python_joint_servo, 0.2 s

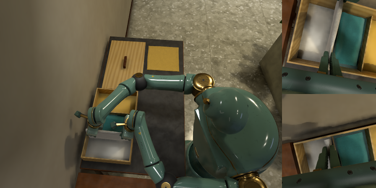R joints 97 26 -71 71 100 -115 97, 688 -208 921, 30 -10 -95, -32 -95 0, 7. L joints 92 -14 -70 74 92 -120 101, 536 -155 922, 36 -12 -93, -32 -95 0, 6. Torso joints 211. Base. Camera 531 238 1958, -12 -50 -86, -97 23 0
right.servo_j([1.691, 0.457, -1.236, 1.237, 1.752, -2.005, 1.688])
right.gripper.move(0.007)
left.servo_j([1.601, -0.238, -1.224, 1.300, 1.614, -2.102, 1.763])
left.gripper.move(0.006)
torso.move(0.211)
base.move(0.000, 0.000, 0.000)

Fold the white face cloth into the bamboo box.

right.servo_j([1.669, 0.449, -1.239, 1.234, 1.721, -1.977, 1.681])
left.servo_j([1.575, -0.222, -1.238, 1.318, 1.586, -2.081, 1.755])
left.gripper.move(0.007)
